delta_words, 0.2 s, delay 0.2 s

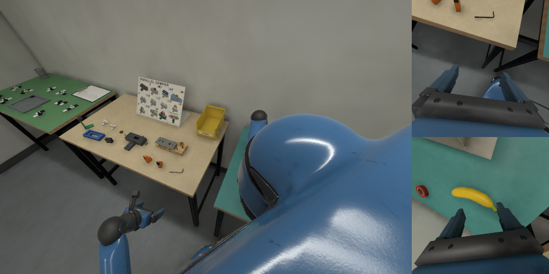R 347 690 599, 37 93 2, -92 37 -11, 72. L -241 704 234, 16 82 55, 96 0 -29, 94. Base. Camera 806, 0 72 69, 100 0 0

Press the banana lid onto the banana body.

R right 19 down 4 near 2 tipnear 20 ccw 29 tipright 7 L right 0 B500500500
